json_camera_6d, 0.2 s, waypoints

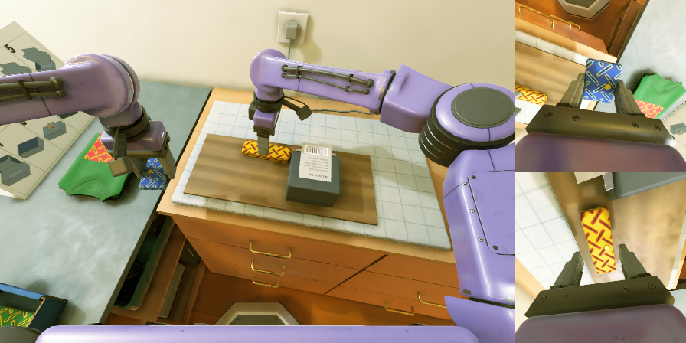R 26 -86 651, 0 58 82, -26 79 -56, 66. L -215 -1 500, 0 57 82, -100 0 0, 54. Base. Head 0 55. Camera 571, 0 -57 -82
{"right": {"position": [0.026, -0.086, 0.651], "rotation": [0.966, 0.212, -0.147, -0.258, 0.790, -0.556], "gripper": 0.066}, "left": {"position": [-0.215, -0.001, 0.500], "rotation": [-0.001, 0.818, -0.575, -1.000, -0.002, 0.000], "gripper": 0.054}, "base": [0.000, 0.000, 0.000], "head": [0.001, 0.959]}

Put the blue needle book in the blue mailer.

{"right": {"position": [0.025, -0.076, 0.664], "rotation": [0.968, 0.205, -0.143, -0.250, 0.792, -0.557], "gripper": 0.066}, "left": {"position": [-0.215, -0.001, 0.500], "rotation": [-0.001, 0.818, -0.575, -1.000, -0.002, 0.000], "gripper": 0.043}, "base": [0.000, 0.000, 0.000], "head": [0.002, 0.959]}
